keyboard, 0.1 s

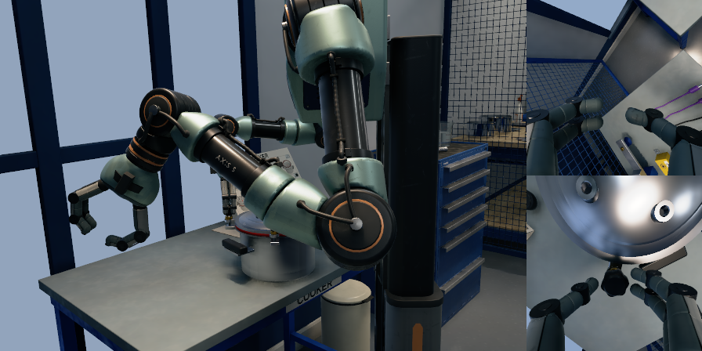R -117 362 1323, 0 100 0, 17 0 -99, 41, tips 0 -29 146, 12 29 147, -12 29 147. L -275 237 707, -58 81 4, 81 58 -6, 25, tips 0 22 130, 12 -20 131, -12 -20 130. Base. Camera 556, -1 20 98, 100 4 0

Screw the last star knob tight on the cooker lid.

R> a1 f1 q12
